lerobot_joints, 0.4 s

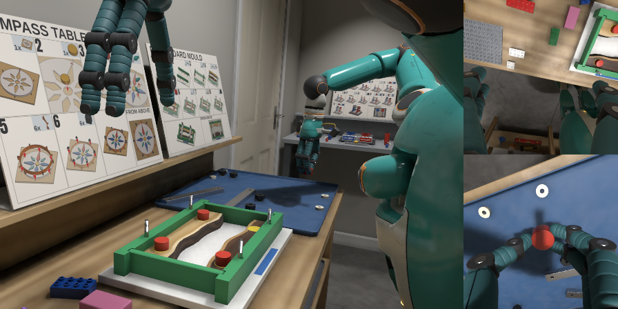R joints 60 123 -53 134 108 -69 -34, 287 -409 979, 1 -1 -100, 42 91 0, 18, tips 0 -18 145, 12 19 146, -12 17 146. L joints 115 79 -66 83 -72 115 -54, 470 337 1199, 0 0 -100, 0 -100 0, 126, tips 0 75 145, 12 -74 147, -12 -74 147. Torso joints 461. Base. Camera 298 702 1218, 19 -96 -19, -98 -20 5
{"right_j1.pos": 60.2, "right_j2.pos": 123.3, "right_j3.pos": -53.5, "right_j4.pos": 133.5, "right_j5.pos": 108.5, "right_j6.pos": -69.4, "right_j7.pos": -34.3, "right_grip.pos": 15, "right_thumb_x.pos": 0.0, "right_thumb_y.pos": -17.6, "right_thumb_z.pos": 145.0, "right_index_x.pos": 11.5, "right_index_y.pos": 18.7, "right_index_z.pos": 146.0, "right_middle_x.pos": -11.5, "right_middle_y.pos": 17.3, "right_middle_z.pos": 146.3, "left_j1.pos": 114.8, "left_j2.pos": 78.9, "left_j3.pos": -66.4, "left_j4.pos": 83.3, "left_j5.pos": -71.6, "left_j6.pos": 115.3, "left_j7.pos": -54.2, "left_grip.pos": 100, "left_thumb_x.pos": 0.0, "left_thumb_y.pos": 75.1, "left_thumb_z.pos": 145.4, "left_index_x.pos": 11.5, "left_index_y.pos": -74.1, "left_index_z.pos": 146.5, "left_middle_x.pos": -11.5, "left_middle_y.pos": -74.1, "left_middle_z.pos": 146.5, "t1.pos": 460.6, "forward.pos": 0.0, "left.pos": 0.0, "turn_left.pos": 0.0}

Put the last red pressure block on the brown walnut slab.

{"right_j1.pos": 63.8, "right_j2.pos": 105.1, "right_j3.pos": -42.9, "right_j4.pos": 135.4, "right_j5.pos": 104.7, "right_j6.pos": -83.3, "right_j7.pos": -13.9, "right_grip.pos": 3, "right_thumb_x.pos": 0.0, "right_thumb_y.pos": -3.3, "right_thumb_z.pos": 139.3, "right_index_x.pos": 11.5, "right_index_y.pos": 8.1, "right_index_z.pos": 142.5, "right_middle_x.pos": -11.5, "right_middle_y.pos": 5.5, "right_middle_z.pos": 142.4, "left_j1.pos": 114.8, "left_j2.pos": 78.9, "left_j3.pos": -66.3, "left_j4.pos": 83.3, "left_j5.pos": -71.6, "left_j6.pos": 115.3, "left_j7.pos": -54.3, "left_grip.pos": 100, "left_thumb_x.pos": 0.0, "left_thumb_y.pos": 75.1, "left_thumb_z.pos": 145.4, "left_index_x.pos": 11.5, "left_index_y.pos": -74.1, "left_index_z.pos": 146.5, "left_middle_x.pos": -11.5, "left_middle_y.pos": -74.1, "left_middle_z.pos": 146.5, "t1.pos": 460.5, "forward.pos": -0.1, "left.pos": -0.2, "turn_left.pos": 0.0}
